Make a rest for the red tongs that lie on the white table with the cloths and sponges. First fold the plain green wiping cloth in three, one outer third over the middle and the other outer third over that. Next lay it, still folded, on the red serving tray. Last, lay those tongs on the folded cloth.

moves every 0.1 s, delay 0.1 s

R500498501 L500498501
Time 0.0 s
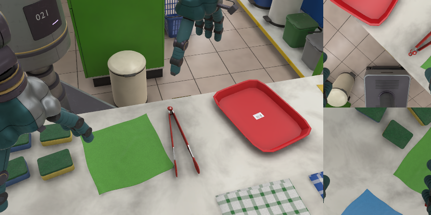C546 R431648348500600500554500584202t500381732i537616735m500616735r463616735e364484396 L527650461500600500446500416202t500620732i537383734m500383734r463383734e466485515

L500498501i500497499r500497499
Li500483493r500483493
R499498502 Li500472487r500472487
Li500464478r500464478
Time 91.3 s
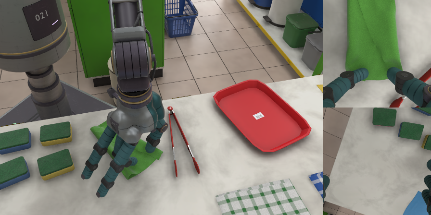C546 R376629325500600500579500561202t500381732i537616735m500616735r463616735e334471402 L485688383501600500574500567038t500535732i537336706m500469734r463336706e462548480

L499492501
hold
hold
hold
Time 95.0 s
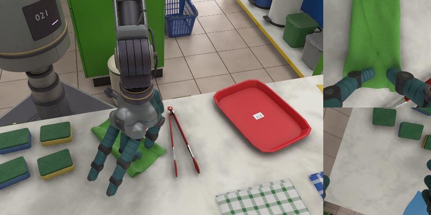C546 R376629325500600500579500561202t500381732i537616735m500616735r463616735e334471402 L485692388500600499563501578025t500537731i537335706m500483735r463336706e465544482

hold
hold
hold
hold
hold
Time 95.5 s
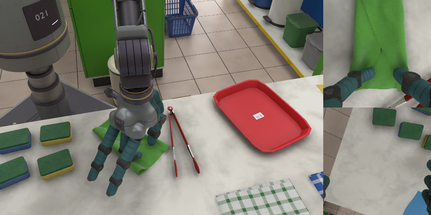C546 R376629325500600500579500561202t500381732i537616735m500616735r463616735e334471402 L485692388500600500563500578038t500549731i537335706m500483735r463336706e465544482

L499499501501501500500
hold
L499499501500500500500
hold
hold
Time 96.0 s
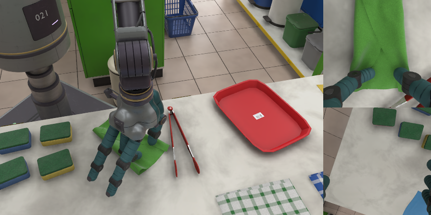C546 R376629325500600500579500561202t500381732i537616735m500616735r463616735e334471402 L485692388500600501563499577039t500550732i537335706m500484734r463336706e464545481

L499499502
Lm500494499
hold
Lm500494499
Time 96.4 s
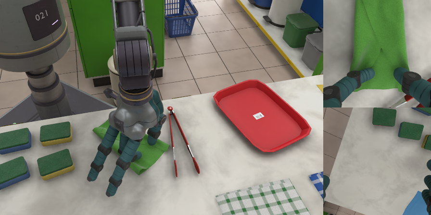C546 R376629325500600500579500561202t500381732i537616735m500616735r463616735e334471402 L485692388500600501563499578041t500550732i537335706m500481734r463336706e464545481

Lm500492500
Lm500491500
Lm500491500
Lm500490501
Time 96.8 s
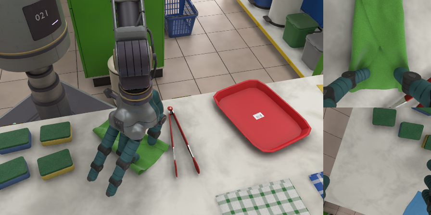C546 R376629325500600500579500561202t500381732i537616735m500616735r463616735e334471402 L485692388500600501563499578051t500550732i537335706m500471733r463336706e464545481

Lm500489501
Lm500489501
Lm500490500
hold
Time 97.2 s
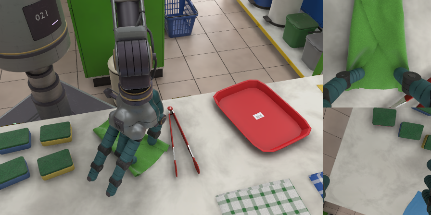C546 R376629325500600500579500561202t500381732i537616735m500616735r463616735e334471402 L485692388500600501563499578064t500550732i537335706m500458734r463336706e464545481

hold
hold
Lm500493500
Lm500487501
Lm500487501
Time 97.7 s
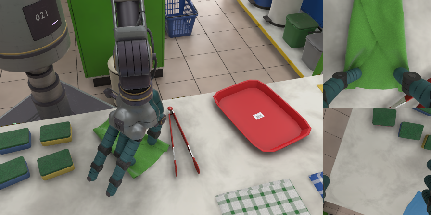C546 R376629325500600500579500561202t500381732i537616735m500616735r463616735e334471402 L485692388500600501563499578071t500550732i537335706m500451734r463336706e464545481

Lm500489500
hold
hold
hold
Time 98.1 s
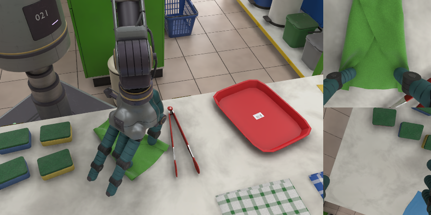C546 R376629325500600500579500561202t500381732i537616735m500616735r463616735e334471402 L485692388500600500563500578082t500551732i537335706m500441734r463336706e464545481

hold
hold
L498493500
L496487498
L496482497499500500500e500497500
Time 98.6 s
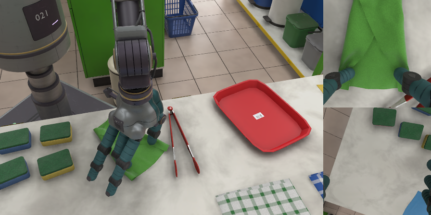C546 R376629325500600500579500561202t500381732i537616735m500616735r463616735e334471402 L484691388500600500563500578084t500551732i537335706m500439734r463336706e464545481

L497482498
L498483499
L497484499
L498488499
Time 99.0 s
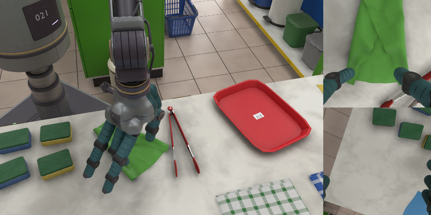C546 R376629325500600500579500561202t500381732i537616735m500616735r463616735e334471402 L483685387500600500563500578084t500551732i537335706m500439734r463336706e465540482

L499493501500500501500
L499498502
hold
hold
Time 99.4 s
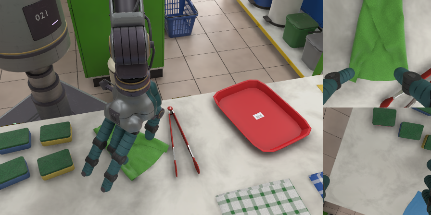C546 R376629325500600500579500561202t500381732i537616735m500616735r463616735e334471402 L483683386499600500563501578084t500551732i537335706m500439734r463336706e465539483

L497498497500501500500t500495500m500505500
L495497493t500489500m500511500
L492497491499502500500t500488500m500512500
L493497491t500495500m500512500
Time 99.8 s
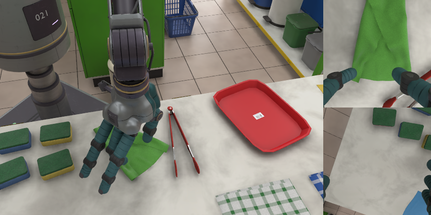C546 R376629325500600500579500561202t500381732i537616735m500616735r463616735e334471402 L482683384499600500564501577070t500544732i537335706m500446734r463336706e464540481

L493497491499502500500t500495500m500511500
L493496491t500497500m500511500
L493497492500502500500t500499500m500500501
L493497491t500493498i500502502m500508498r500503503
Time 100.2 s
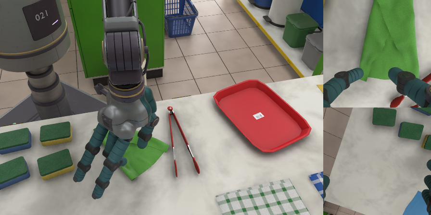C546 R376629325500600500579500561202t500381732i537616735m500616735r463616735e334471402 L479682380499600499566501575051t500538732i537335706m500459734r463336706e461542479

L493497491499502499500t500499500i500501500m500502500r500499500
L492496491m500504500
L493496491499502500500i500499499m500502501r500499499
L494496492t500494499i500497498m500510498r500503503
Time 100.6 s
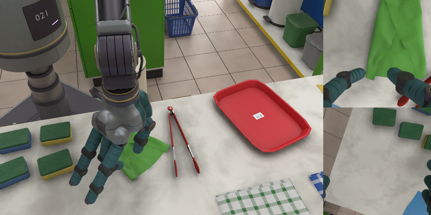C546 R376629325500600500579500561202t500381732i537616735m500616735r463616735e334471402 L476681376499600499567501574046t500537731i537342712m500462734r463335706e458544476

L496498496t500501500i500494494m500501500r500501500
Li500496496m500499501r500499499
hold
Lr500499499
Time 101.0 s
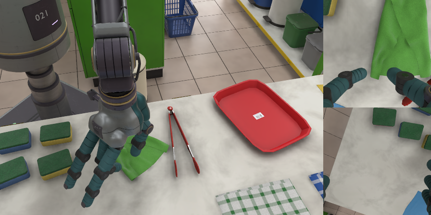C546 R376629325500600500579500561202t500381732i537616735m500616735r463616735e334471402 L475681374499600499568502573043t500536731i537337707m500465734r463336707e456547475

hold
L502500499500503500500t500496501m500505500
L505505494500508499500t500495499i500502502m500509497r500503502
L507510492500512499500t500499500i500499500m500502500r500499500
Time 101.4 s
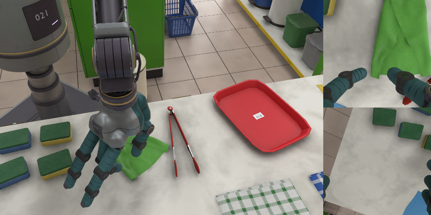C546 R376629325500600500579500561202t500381732i537616735m500616735r463616735e334471402 L476682373499600499572501570037t500535732i537336707m500469734r463337707e455549474

L507514492500512499500t500497499i500501500m500505499r500499500
L506514494500509499500t500490497i500505505m500514496r500506505
L503513497t500499500i500500499m500502500r500501501
L502510500t500502501i500494494m500494502r500498498
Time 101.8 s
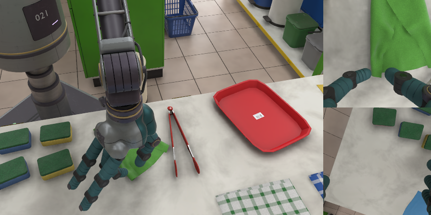C546 R376629325500600500579500561202t500381732i537616735m500616735r463616735e334471402 L479688370498600500580501560023t500529730i537341712m500478731r463340710e450560471

L501508501i500495495
L500505502499500499500
hold
L500498502
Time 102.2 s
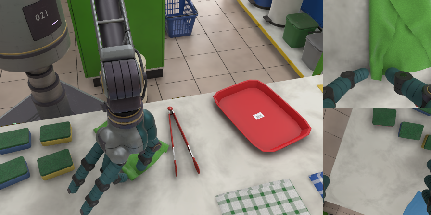C546 R376629325500600500579500561202t500381732i537616735m500616735r463616735e334471403 L479692369499600500580501560035t500533731i537336707m500470734r463336707e448565470

hold
hold
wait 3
L499497503
hold
